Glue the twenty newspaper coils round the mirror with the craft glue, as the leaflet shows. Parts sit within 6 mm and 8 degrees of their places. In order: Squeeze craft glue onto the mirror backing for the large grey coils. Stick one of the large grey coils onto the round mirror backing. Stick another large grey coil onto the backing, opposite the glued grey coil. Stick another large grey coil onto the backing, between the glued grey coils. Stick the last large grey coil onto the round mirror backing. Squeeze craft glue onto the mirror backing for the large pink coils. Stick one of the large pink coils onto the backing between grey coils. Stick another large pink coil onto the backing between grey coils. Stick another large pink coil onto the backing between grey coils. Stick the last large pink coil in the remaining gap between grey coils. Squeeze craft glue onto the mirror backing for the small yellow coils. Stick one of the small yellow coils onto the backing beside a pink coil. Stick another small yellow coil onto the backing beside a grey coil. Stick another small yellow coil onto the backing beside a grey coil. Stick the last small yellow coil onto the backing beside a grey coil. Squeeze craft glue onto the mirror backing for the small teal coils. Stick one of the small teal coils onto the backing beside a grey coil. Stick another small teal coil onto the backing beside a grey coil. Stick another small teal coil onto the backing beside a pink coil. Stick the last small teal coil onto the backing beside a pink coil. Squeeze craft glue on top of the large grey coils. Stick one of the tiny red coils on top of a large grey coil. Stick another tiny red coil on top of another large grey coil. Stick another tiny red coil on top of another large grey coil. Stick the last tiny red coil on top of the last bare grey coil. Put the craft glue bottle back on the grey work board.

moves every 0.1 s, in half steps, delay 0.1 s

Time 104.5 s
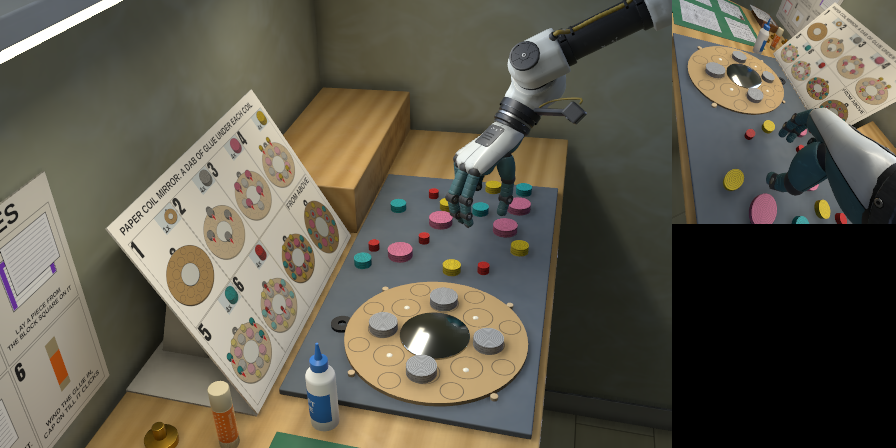C532 R553652496496600491413492451055t515512625i524582625m506582625r490540566l479539560e632557487

R545532539510488502500
R531542525
R515542510
R506534500
R501520496
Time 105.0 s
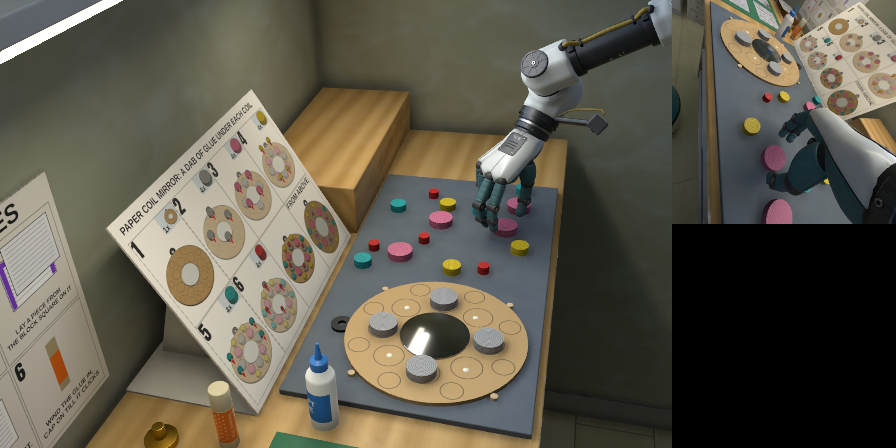C532 R562661504495600496417494444055t515512625i524582625m506582625r490540566l479539560e635568484

R500508496
hold
hold
R501500498500500500500t500505500i500495500m500495500
hold
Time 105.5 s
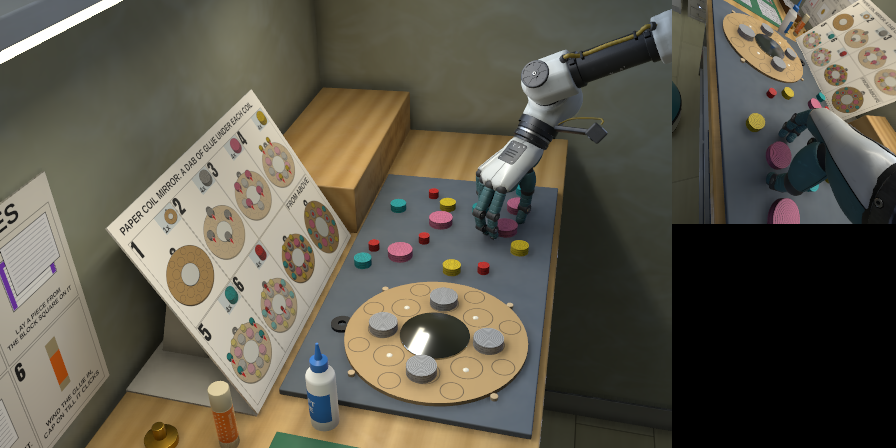C532 R562663504496600497417495444055t515512624i524582625m506582625r490540566l479539560e636572483

Rt500505500i500495500m500495500
Rt500505500i500495500m500495500
Ri500495500m500495500
Rt499500500i500495500m500495500
Ri500495500m500495500
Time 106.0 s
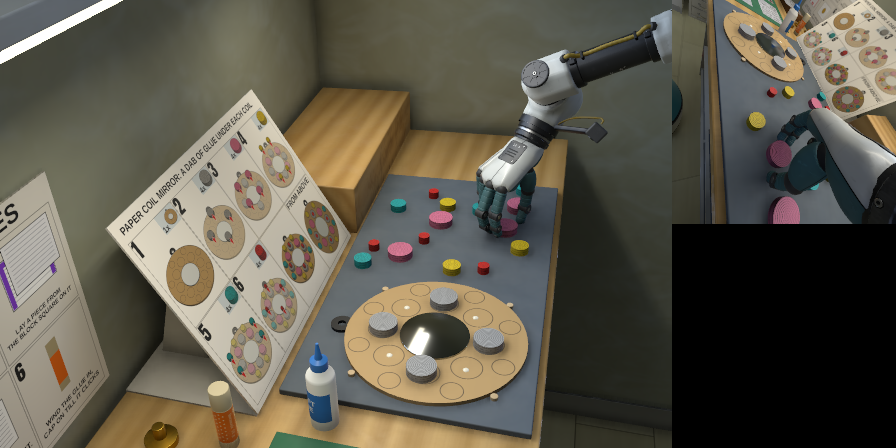C532 R562663504496600497417495444045t515514625i524574625m506574625r490540566l479539560e636572483

Ri500495500m500495500
Ri500495500m500495500
Rt500501500i500495500m500495500
Ri500495500m500495500
Ri500495500m500495500
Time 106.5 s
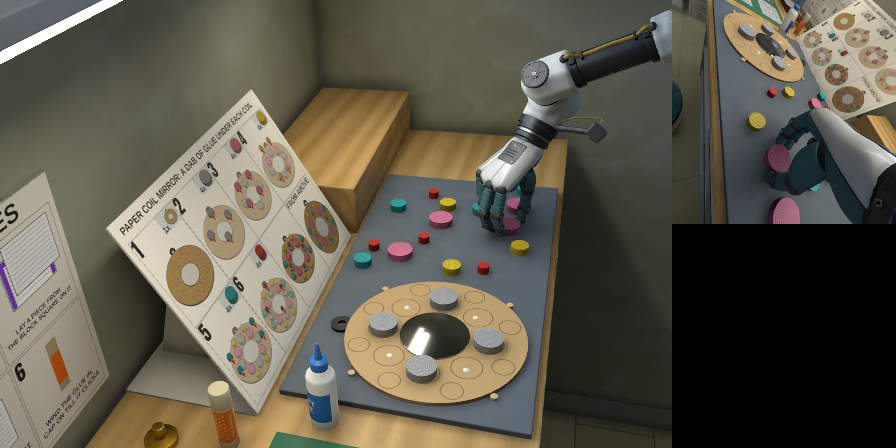C532 R562663504496600497417495444038t515513625i524565625m506565625r490540566l479539560e636572483

Ri500495500m500495500
Rt500506499i500499499m500499499
Rt500512499i499498499m500498498r500500498l500501498
Rt501516498i499496498m500496497r500500497l501500497
Rl501500497
Rt500515498i499494498m500495498r500500497l501500497
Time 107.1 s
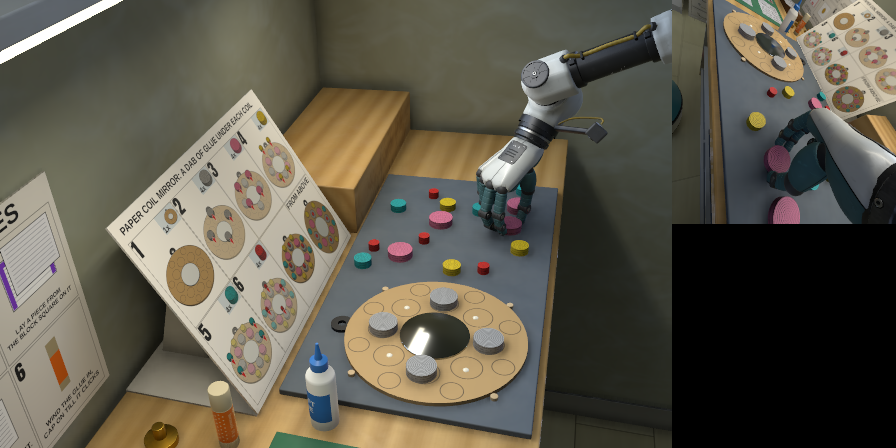C532 R562663504496600497417495444034t515514624i524563625m506563625r490540563l479539557e636572483

Ri499494499r500500497
Rl500500498
Rr500500497l500500498
hold
Rr500501497l500501498
Rt500511499i499496499m500496499
Rt500504500i500499500m500499500r500500501l500500501
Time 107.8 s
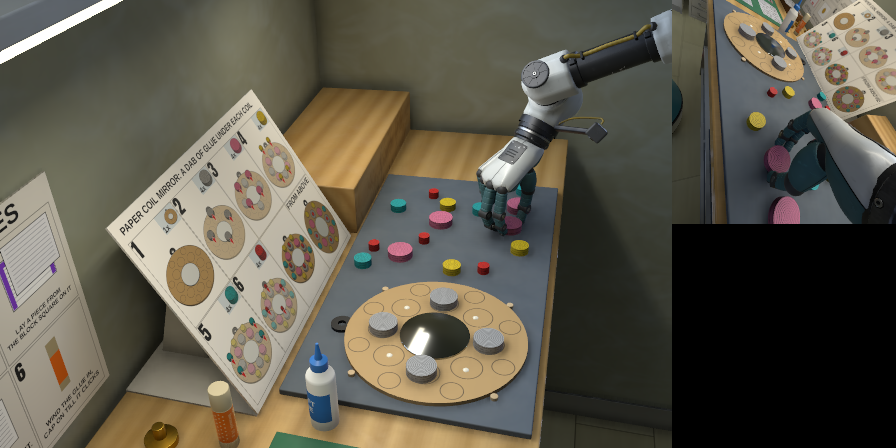C532 R562663504496600497417495444034t515514624i524563626m506563625r490541558l479540552e636572483

Rt500499500i500501500m500501500
Rt500497500i500503500m500503500
Rt500495500i500505500m500505500
Rt500487500i500522500m500520500r500500502l500500502
Rt500486500i500519500m500518500r500499503l501499503
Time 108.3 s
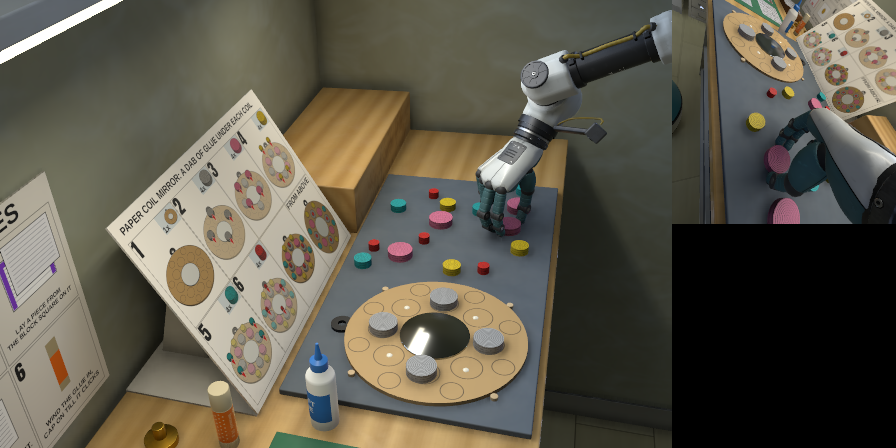C532 R562663504496600497417495444041t515512624i524568626m507568625r490540560l479540554e636572483

Rt500486499i500512499r500500502
Rt500489499r500500502l500499502
Rr500500502l500500502
hold
Rt499496499r500500502
Rl500500501
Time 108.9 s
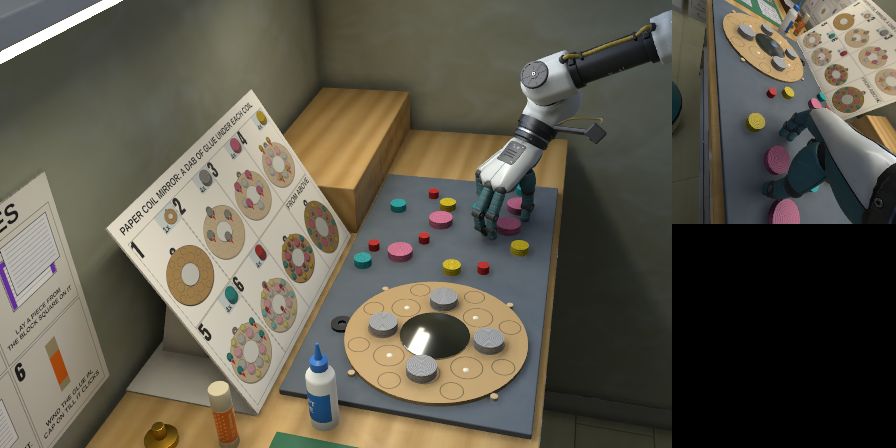C532 R562663504496600497417495444069t515500624i524584625m507584625r490540565l479539559e636572483

Rt499499500l500500501
Rr500501501
Rt499500500
Rt499500500
Rt499501500
Rt499501500
Rt499502500
hold
Rt499503500
hold
Rt499503501
Rt499504501
hold
hold
Rt499504500
Rt499505500
hold
hold
Rt499505500
Rt499506500
hold
hold
hold
hold
Rt499507501
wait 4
Rt499507500
hold
Rt499508500
hold
hold
hold
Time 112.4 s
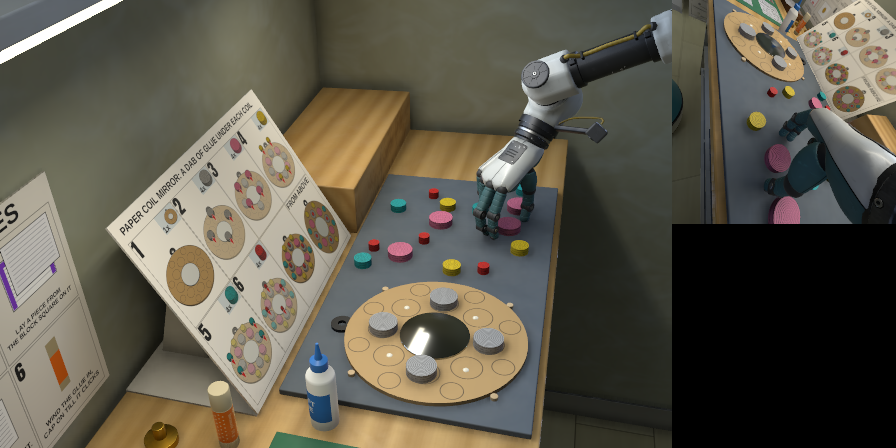C532 R562663504496600497417496444065t515504624i524584625m507584625r490540566l479539559e636572483

Rt500506500
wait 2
R499498497500500500500
R503496499503500497500t500509500i500499500m500499500
R504496500t500507500
R506496500t500503500i500497500m500497500
Ri500499500m500499500
hold
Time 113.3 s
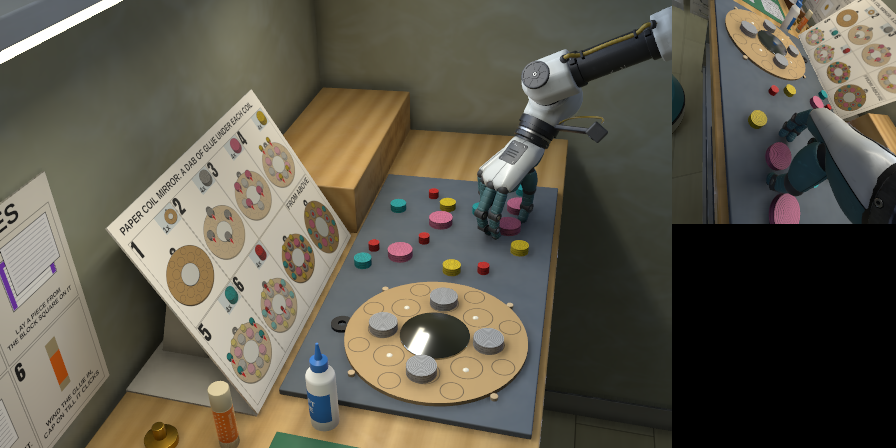C532 R563664505498600499417498444056t515511624i524582625m507582625r490540566l479539559e636571483

Ri500501500
Rt500501500i500499500m500499500
Ri500499500
Rt500505500i500495500m500495500
Ri500495500m500495500
Rt500505500i500495500m500495500
Rt500504500i500495500m500495500
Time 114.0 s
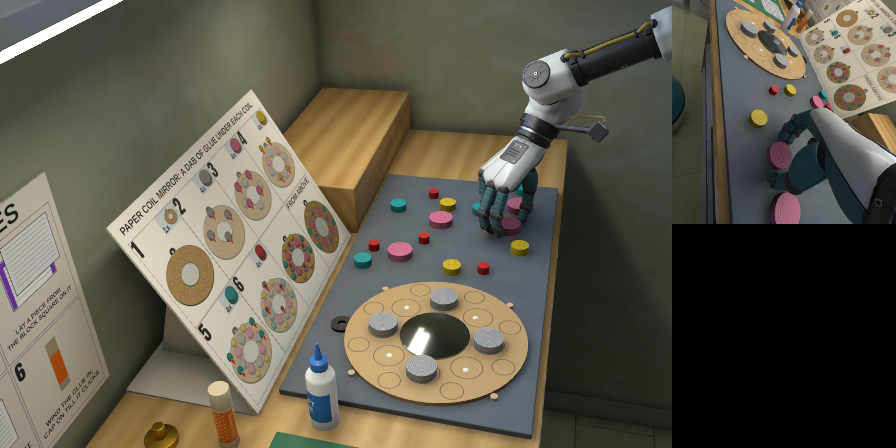C532 R563663505498600499417497444047t515515624i524577625m506577625r490540566l479539559e636570483

Rt500504500i500495500m500495500
Rt500504500i500495500m500495500
Rt500504500i500496500m500495500
Rt500505500i500496500m500495500
Rt500505500i500496500m500495500
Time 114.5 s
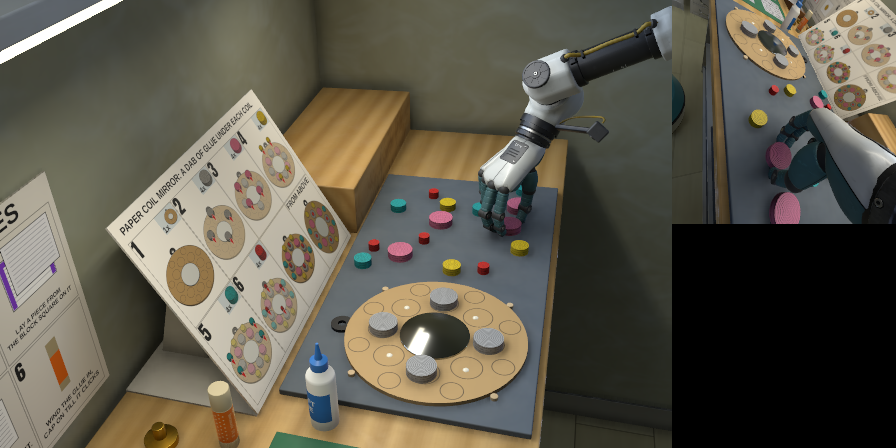C532 R563663505498600499417497444035t515519625i524569625m507569626r490540566l479539559e636570483

R501496498t501500500i500498500m500501500
Rt500505499m500498499
Rt501510498i499497499m500496498r500500497l500501498
Rt501514498i499495499m500494498l501500497
Rt501512498l501500497
Rt501512498i499494499m499493498r500500497l501500498
Rl500500498
Rr499500497l500500498
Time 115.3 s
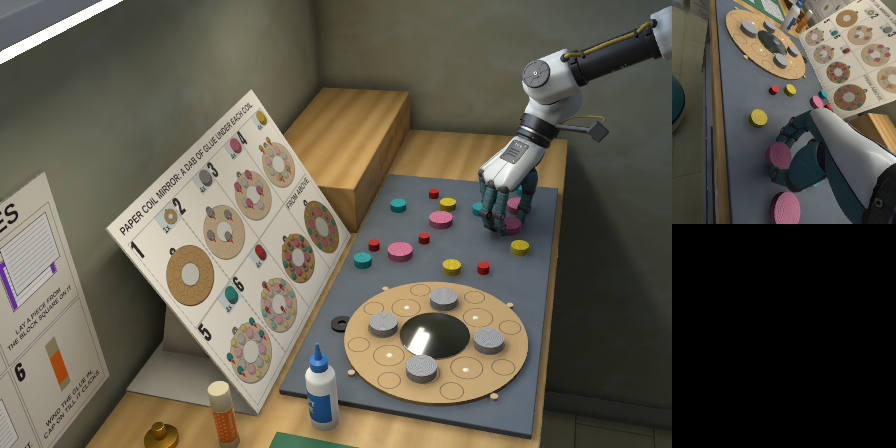C532 R563663505498600499417497444034t515520624i523569625m506569625r491540562l480539556e636571483

hold
Rt500512498r500500497l500501498
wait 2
Rr500501498l500501498
R500494496
hold
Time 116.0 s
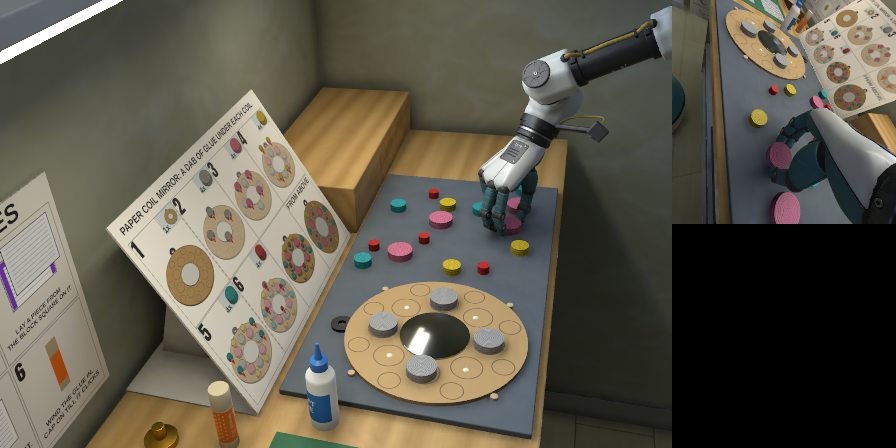C532 R563663505498600499417497444034t515520624i523569625m506569625r490541557l479541551e636570483

Rr499501499l500501499
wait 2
R501484498t500512498r500502500
R500472496
R493464485
R489466468
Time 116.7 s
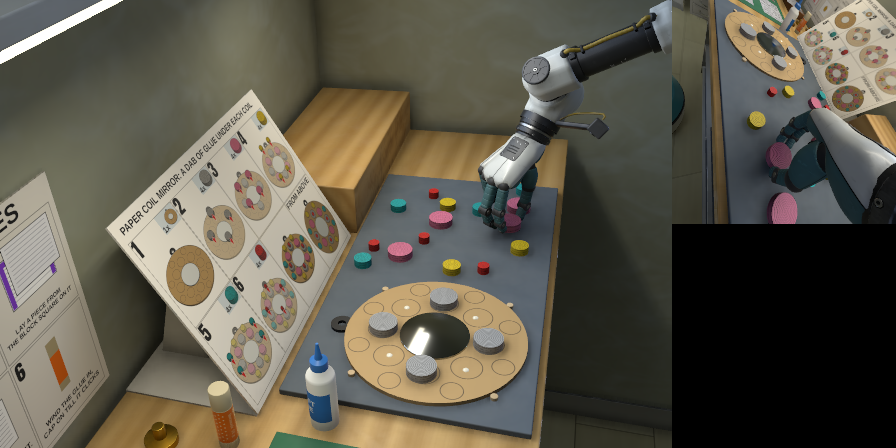C532 R563660505498600499417497444034t515520624i523569625m506569625r490543556l478542550e635564485

R479472447500498500500
R474478428500496500500
R467484413498496499500
R465486405498496499500
R468488411500496500500
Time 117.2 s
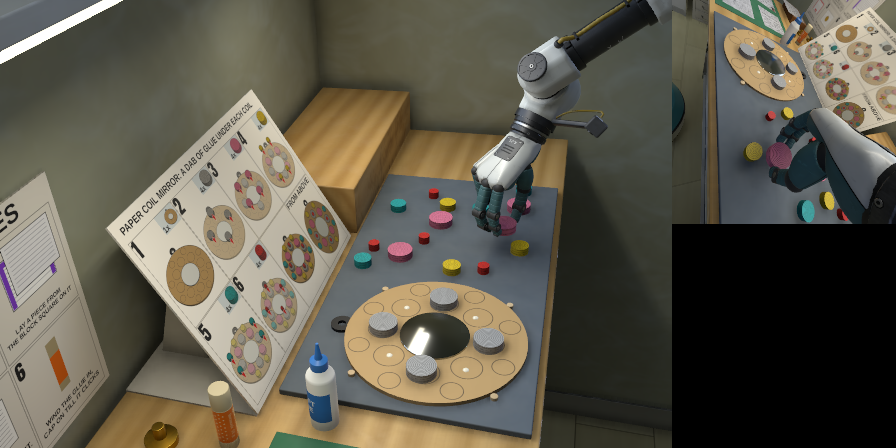C532 R558656492498600499418498442034t514520624i523569625m506569625r490543556l478542550e630553487

R472490421500496500500
R477494431500496500500
R477498436499498502500
R477500431499498502500
R473502424499496502500
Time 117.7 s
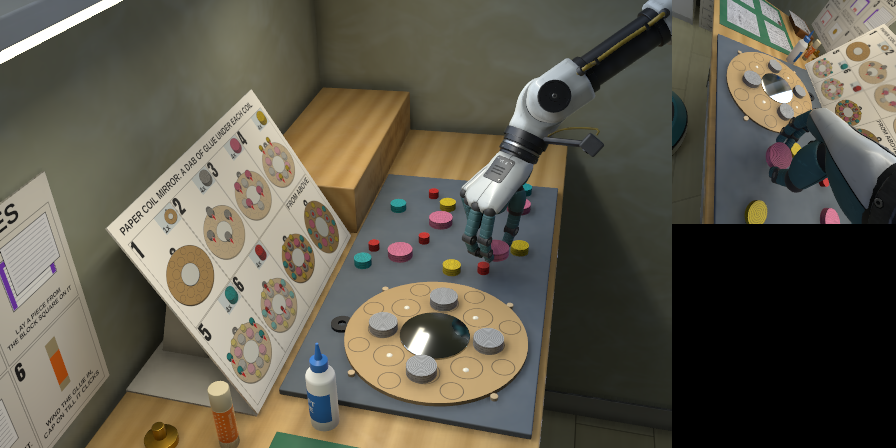C532 R551655474499600498420498440034t514520624i523569625m506569625r490543556l478542550e635561486

R468502415502496501500
R465504412502496501500
R464504414
R470508427
R478518445500498500500
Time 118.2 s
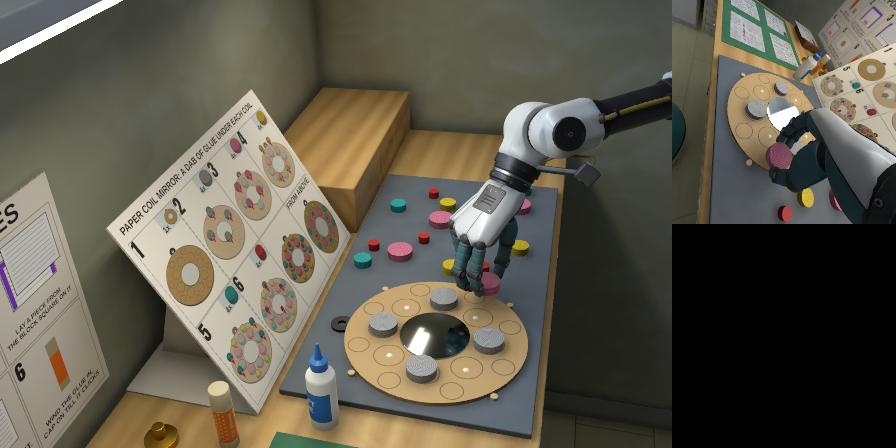C532 R543656452498600498422497437033t514520624i523569625m506569625r490543556l478542550e639597468

R486528465
R494528483
R498520495t499512498m501494499
R501510498
hold
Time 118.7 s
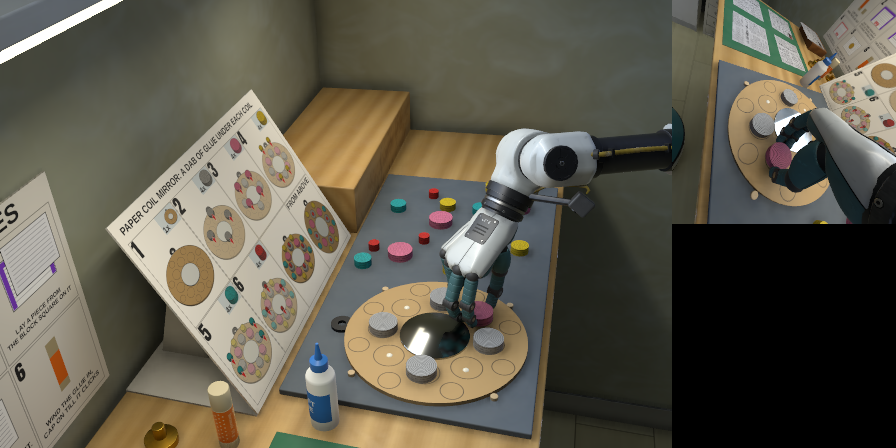C532 R540662446498600498423497437033t514520624i523569625m506569625r490543556l478542550e637607460

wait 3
Rt500506499i500497499m500497499
Rt500501500i500501500m500499500
Rt500498500i500502500m500502500
Rt500496500i500504500m500505500
Rt500494500i500509500m500510500r500499502l500499501
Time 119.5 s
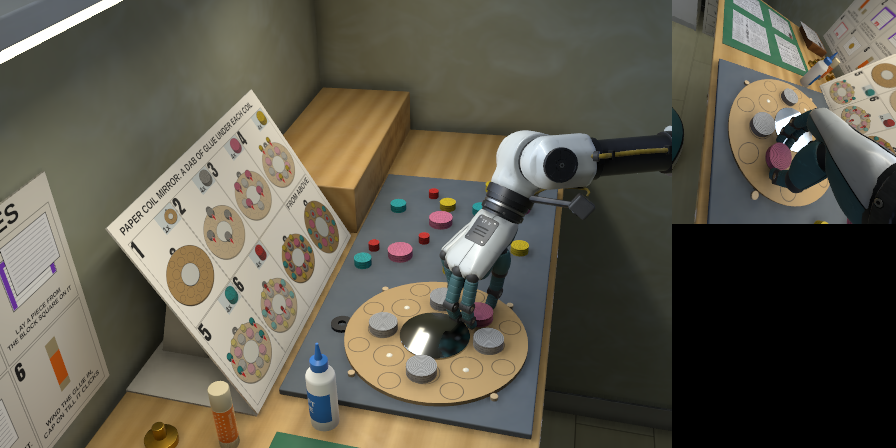C532 R540662446498600498423497437036t513518625i523570625m506569625r490543556l478542550e637607459

Rt501494500i500507500m500511501r500498506l501498505
Rt502494500i500506500m500511501r500499504l500499504
Ri500506500m500510501r500497504l501498504
Rt502498500m500510502r500499504l500499504
Rt500503500i501506501m500507502r500498503l500499504
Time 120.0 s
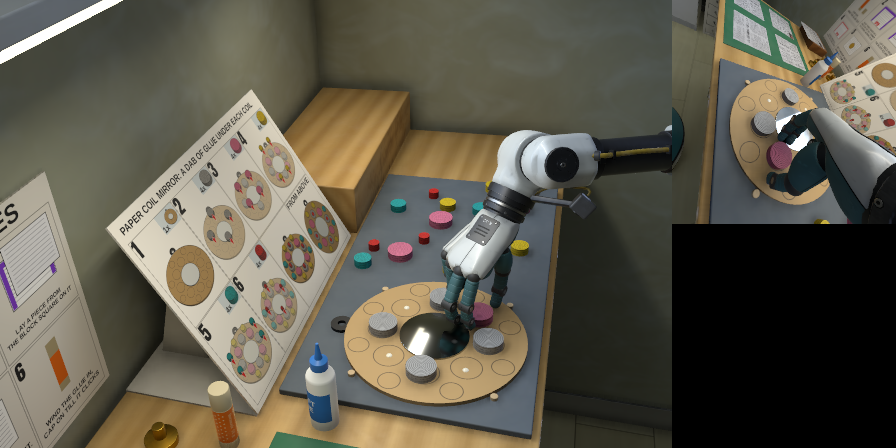C532 R541662446498600498423497437050t515512624i523575625m506578624r490540562l479539556e638607459

R498494499i501504501m500505501r500500503l500500503
R498482499t500508499i500498500m500499500r500500501
R495472507501502498500t500511499i499494499m500494499r500501498l501501498
R492468516500508500500t500511499i499494499m500492499r500500497
R488472532500518500500t500497500i500502500m500499500r500500502l500500501
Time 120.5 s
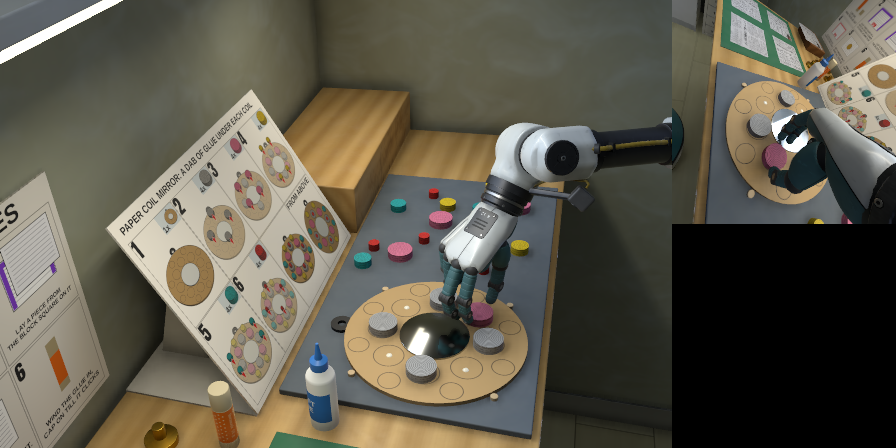C532 R540659447498600498422497437040t515521624i523574625m506578625r490540564l479539558e637605461

R484478543500528500500t500493501r500500502l500500502
R481484549501538498500t500488501i501508501m500506501r500500502
R481486550501542498500r500500501l500500501
R483490551501542498500t500496500
R484492554500542500500i500501500
